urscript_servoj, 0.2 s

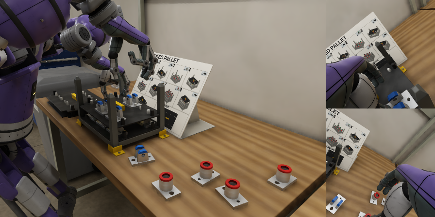R joints 133 92 -81 116 98 -81 9, 399 -371 306, -1 0 -100, 96 29 -1, 54, tips 15 12 125, 24 81 126, 6 81 126, -10 40 66. L joints 125 -10 -94 108 77 -110 140, 348 -125 181, 1 1 -100, -90 -43 -2, 48, tips 14 -16 124, 24 -79 125, 6 -79 125, -10 -42 58. Torso joints 465. Base. Camera 380 -977 451, 15 92 -36, 99 -16 0
servoj([2.3219, 1.6084, -1.4090, 2.0258, 1.7022, -1.4203, 0.1570]) # right
rq_move(111) # right
set_thumb([0.015, 0.012, 0.125]) # right
set_index([0.024, 0.081, 0.126]) # right
set_middle([0.006, 0.081, 0.126]) # right
set_ring([-0.010, 0.040, 0.066]) # right
servoj([2.1846, -0.1802, -1.6450, 1.8825, 1.3485, -1.9182, 2.4492]) # left
rq_move(127) # left
set_thumb([0.014, -0.016, 0.124]) # left
set_index([0.024, -0.079, 0.125]) # left
set_middle([0.006, -0.079, 0.125]) # left
set_ring([-0.010, -0.042, 0.058]) # left
set_torso([0.465])
set_base([0.000, 0.000, 0.0000])

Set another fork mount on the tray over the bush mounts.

servoj([2.3207, 1.6066, -1.4097, 2.0263, 1.7004, -1.4197, 0.1591]) # right
rq_move(112) # right
set_middle([0.006, 0.082, 0.126]) # right
set_ring([-0.010, 0.041, 0.066]) # right
servoj([2.3384, -0.0452, -1.6113, 1.9692, 1.4406, -1.8423, 2.2781]) # left
rq_move(113) # left
set_thumb([0.015, -0.012, 0.124]) # left
set_index([0.023, -0.081, 0.125]) # left
set_middle([0.006, -0.080, 0.125]) # left
set_ring([-0.010, -0.041, 0.063]) # left
set_base([0.000, 0.000, 0.0001])
